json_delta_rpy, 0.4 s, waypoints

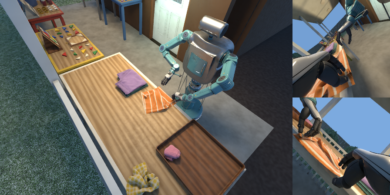R 426 -113 836, 55 9 -83, 82 13 56, 40, tips 15 19 124, 21 74 125, 4 74 125. L 471 105 831, 4 -24 -97, -17 95 -25, 15, tips 15 -32 124, 21 -62 125, 4 -62 125. Base. Camera 1286 649 1970, -40 -49 -77, -80 60 4

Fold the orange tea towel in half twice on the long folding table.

{"right": {"position": {"x": 0.0, "y": 0.0, "z": 0.1}, "thumb": {"thumb_x": 0.2, "thumb_y": -0.1, "thumb_z": -0.1}, "index": {"index_x": 0.0, "index_y": 0.1, "index_z": 0.0}, "middle": {"middle_x": 0.0, "middle_y": 0.1, "middle_z": -0.3}}, "left": {"position": {"x": -1.2, "y": 2.3, "z": -15.7}, "rotation": {"roll": 0.1, "pitch": 0.0, "yaw": -0.5}, "thumb": {"thumb_x": 0.1, "thumb_y": 0.3, "thumb_z": 0.1}, "index": {"index_x": -0.3, "index_y": -0.4, "index_z": 0.4}, "middle": {"middle_x": 0.0, "middle_y": -0.4, "middle_z": -0.3}}, "base": {"forward": 0.2, "left": 0.0, "turn_left": 0.0}}
